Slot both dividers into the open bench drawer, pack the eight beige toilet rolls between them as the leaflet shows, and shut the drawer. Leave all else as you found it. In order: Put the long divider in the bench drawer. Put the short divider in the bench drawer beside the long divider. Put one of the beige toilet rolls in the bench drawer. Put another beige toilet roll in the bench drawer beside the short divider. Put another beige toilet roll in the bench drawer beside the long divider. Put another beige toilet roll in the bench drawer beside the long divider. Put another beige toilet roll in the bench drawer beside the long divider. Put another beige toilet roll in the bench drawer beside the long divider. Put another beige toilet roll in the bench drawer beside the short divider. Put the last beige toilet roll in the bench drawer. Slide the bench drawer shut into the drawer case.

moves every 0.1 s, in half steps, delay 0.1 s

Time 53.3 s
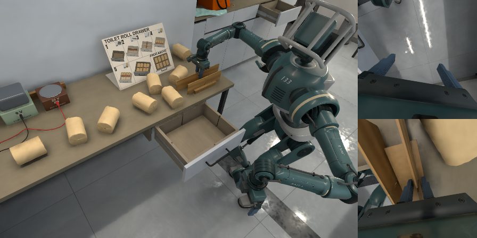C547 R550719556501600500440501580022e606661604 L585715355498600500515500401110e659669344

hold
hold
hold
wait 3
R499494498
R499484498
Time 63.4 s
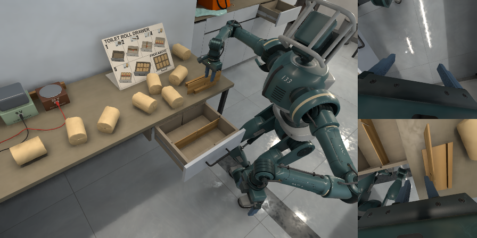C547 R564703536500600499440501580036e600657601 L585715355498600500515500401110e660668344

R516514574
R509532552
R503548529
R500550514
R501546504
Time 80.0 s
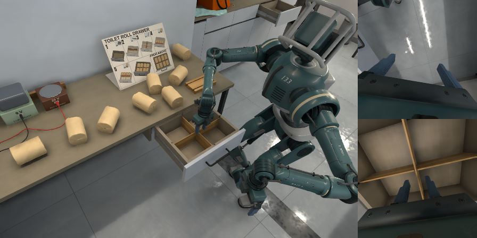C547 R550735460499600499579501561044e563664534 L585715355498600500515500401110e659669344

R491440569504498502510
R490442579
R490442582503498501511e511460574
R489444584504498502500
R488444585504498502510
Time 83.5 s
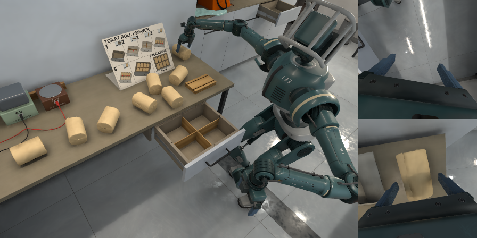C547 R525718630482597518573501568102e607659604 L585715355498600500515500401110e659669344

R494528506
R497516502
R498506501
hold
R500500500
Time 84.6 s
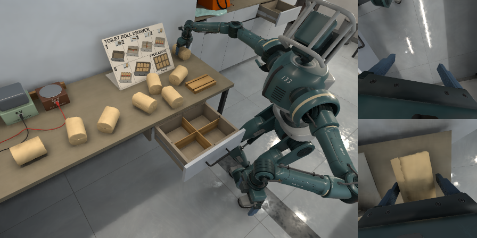C547 R523723631486598514573501568090e601659601 L585715355498600500515500401110e659668344

hold
hold
hold
R500500500500500500460
R500500500498500501460
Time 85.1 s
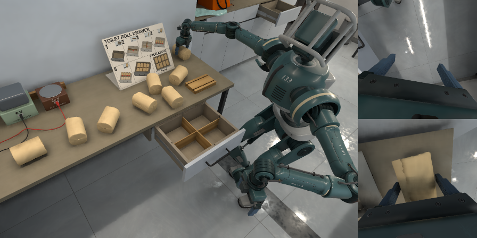C547 R523723631490599510573500568090e597659599 L585715355498600500515500401110e660668344

R500500500500500500460
R500500500500500500460
R499500498500500500490
R500500500500500500490
R500500500500500500490
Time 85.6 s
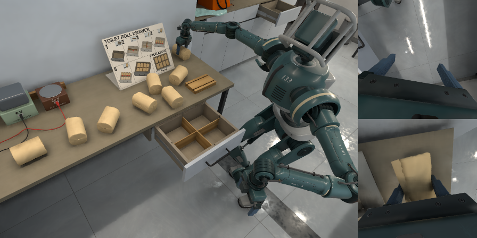C547 R523722631490599510573501568063e597659599 L585715355498600500515500401110e659668344

R500500500500500500490
R500500500500500500490
R500500500500500500490
R500500500500500500490
R500500500500500500490
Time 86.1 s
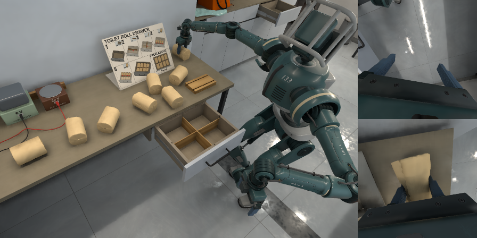C547 R523722631490599510573501568047e597659599 L585715355498600500515500401110e660668344

R500500500500500500490
R500500500500500500490
R500500500500500500490
R500500500500500500490
R500500500500500500490
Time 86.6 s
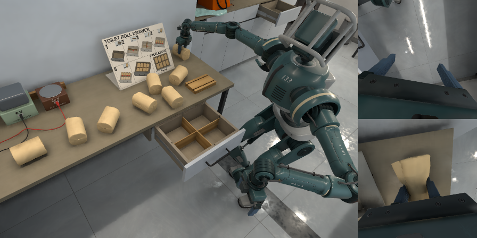C547 R523722631490599510573501568038e597659599 L585715355498600500515500401110e660668344

R500500500500500500490
R500500500500500500490
R500500500500500500490
R500500500500500500490
R500500500500500500490
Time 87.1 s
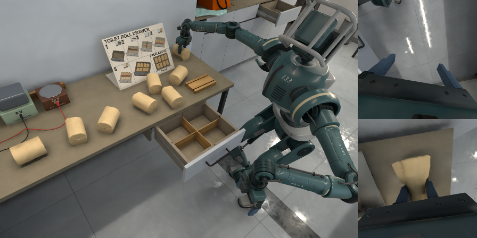C547 R523723631490599510573501568032e597659599 L585715355498600500515500401110e660668344

R500500500500500500490
R500500500500500500490
R500500500500500500490
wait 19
R500500500500498500523
hold
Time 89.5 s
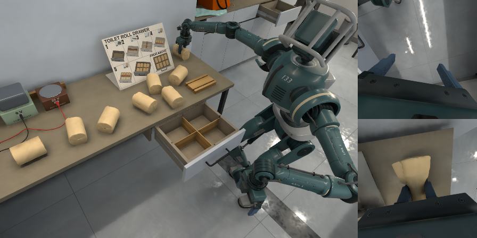C547 R523723631490599510573501568029e597659599 L585715355498600500515500401110e660668344

hold
hold
R500498500
R501494497
R502488496
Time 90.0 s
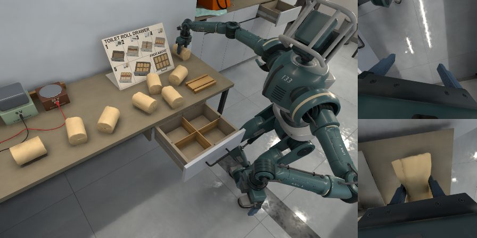C547 R523722631490599510573501569052e597659599 L585715355498600500515500401110e660668344

R503480493
R503474491
R505470487
R508468483
R510462476
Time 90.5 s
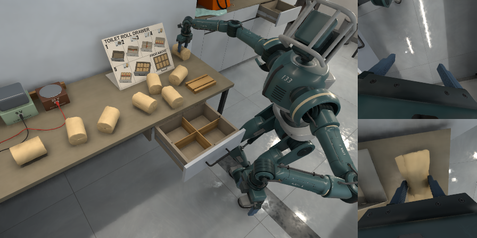C547 R524717629490599510573500569052e600657601 L585715355498600500515500401110e660668344

R514458474
R514458471
R512464475
R509474482
R505484489
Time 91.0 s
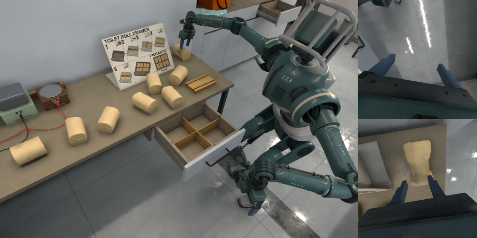C547 R527706622490599510573501569052e606655604 L585715355498600500515500401110e660668344

hold
hold
hold
hold
hold
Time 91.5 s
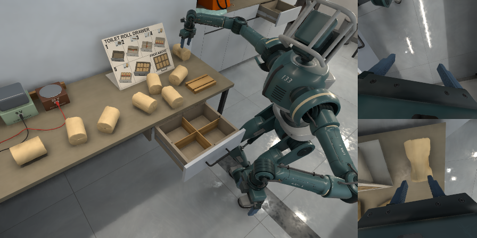C547 R528704621490599510573501569052e606654604 L585715355498600500515500401110e660668344

hold
hold
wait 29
R500500500500502500523
hold
hold
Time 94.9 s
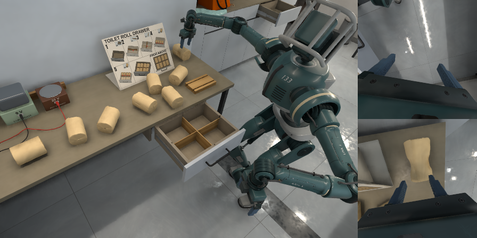C547 R528704621490599510573501568063e606654604 L585715355498600500515500401110e660668344

hold
R500500500500498500503
R499504506500500500500
R497508509500502500510
R494514516498504501500
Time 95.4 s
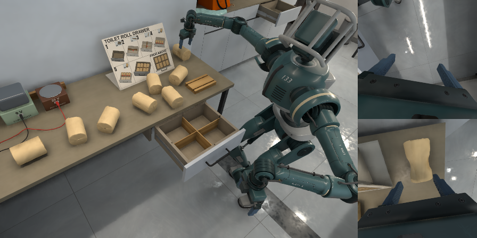C547 R528704621490599510573501568082e606654604 L585715355498600500515500401110e660668344

R491520523498506501507
R492524527500506500500
R492528524501506502500
R490532521
R489536519
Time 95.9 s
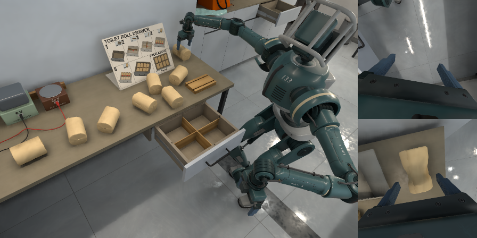C547 R525711627490599510577502564094e603656602 L585715355498600500515500401110e660668344

R490536514
R492536510
R494534506500500500500
R495534503
R498526504
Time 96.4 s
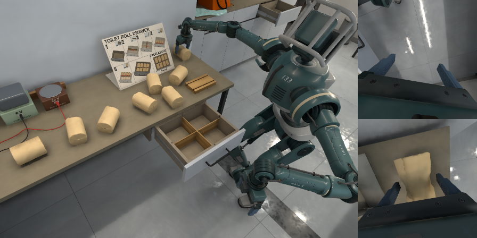C547 R523721630490599509577502564094e598659600 L585715355498600500515500401110e660668344

R499516503
R498508501
hold
hold
R502500499500500500497
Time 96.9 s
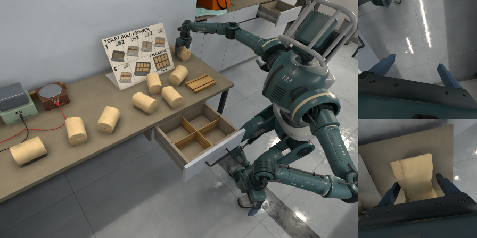C547 R523724631490599510577502564094e597660599 L585715355498600500515500401110e660668344

R502500499500500500508
R500500500500500500497
hold
R500500500500500500497
hold
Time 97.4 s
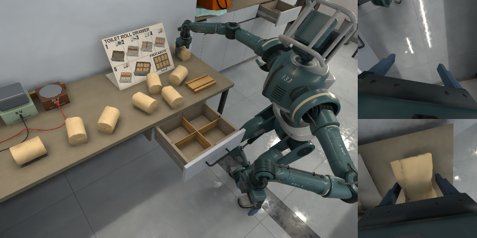C547 R523724631490599510577502564086e597660599 L585715355498600500515500401110e660668344

R500500500500500500497
hold
R500500500500500500497
hold
R500500500500500500497
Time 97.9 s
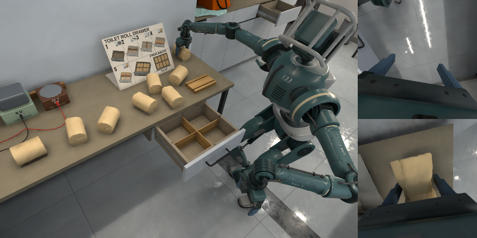C547 R523724631490599510577502564080e597660599 L585715355498600500515500401110e660668344

hold
R500500500500500500497
hold
R500500500500500500497
hold
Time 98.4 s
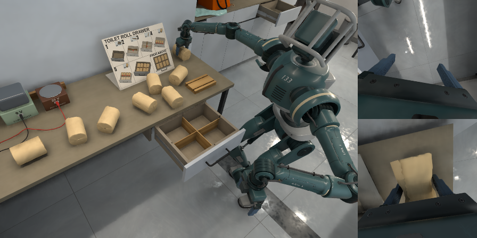C547 R523724631490599510577502564071e597660599 L585715355498600500515500401110e660668344

R500500500500500500497
hold
R500500500500500500497
hold
R500500500500500500497
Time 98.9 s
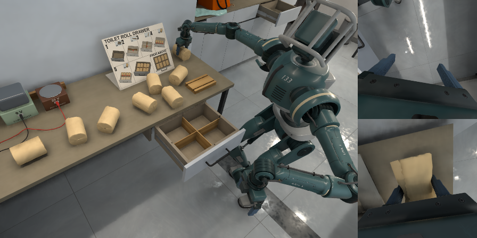C547 R523724631490599510577502564065e597660599 L585715355498600500515500401110e660668344

hold
R500500500500500500497
hold
R500500500500500500497
hold
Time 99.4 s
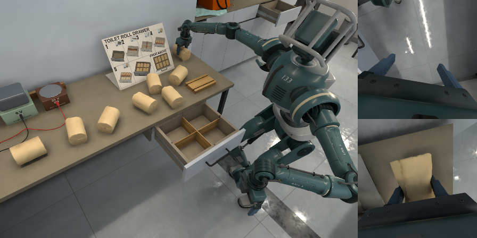C547 R523724631490599510577502564058e597660599 L585715355498600500515500401110e660668344

R500500500500500500497
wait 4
R500496500
R501490497
R504480495
R504472492
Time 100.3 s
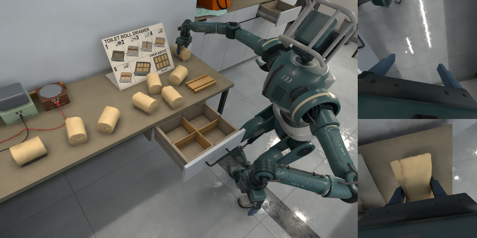C547 R523722630490599510577501564057e598659600 L585715355498600500515500401110e660668344

R505464487
R510460479
R515454473
R518452469
R517454467
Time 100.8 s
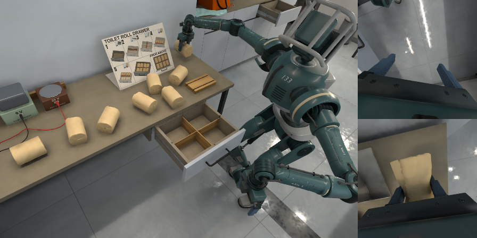C547 R526711624490599510577501564057e605656604 L585715355498600500515500401110e659668344

R515456468
R513464477
R509478484
R504490492
hold
